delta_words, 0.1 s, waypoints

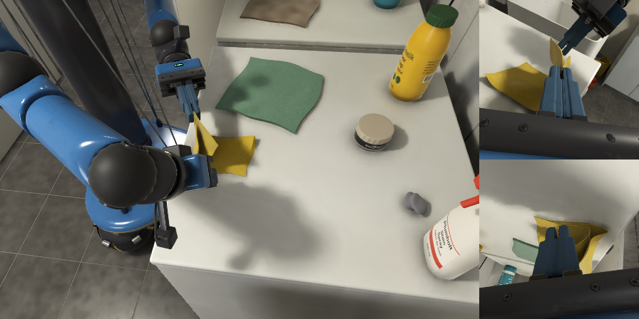R -80 498 313, 32 81 49, -94 34 4, 3. L -115 475 448, 32 15 -94, -94 -10 -34, 2. Camera 554, -4 82 57, 100 5 0

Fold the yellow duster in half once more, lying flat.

R right 0 open 3 L left 6 down 3 tipaway 1 cw 1 tipright 4 close 2
